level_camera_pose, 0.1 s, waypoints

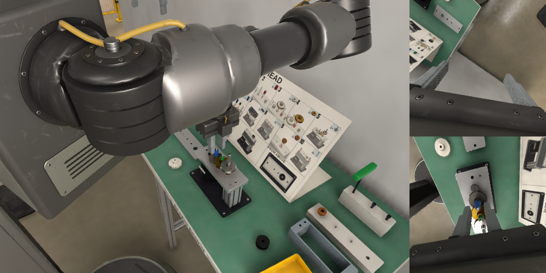R 33 567 569, 0 100 0, 85 0 53, 26. L -178 298 928, 0 100 0, -83 0 55, 110. Base. Camera 1554, 0 68 73, 100 0 0
R508642392500600500585500553026 L456575482500600500417500555110 B500500500

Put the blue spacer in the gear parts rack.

R508647392499600500584500554026 L455575482
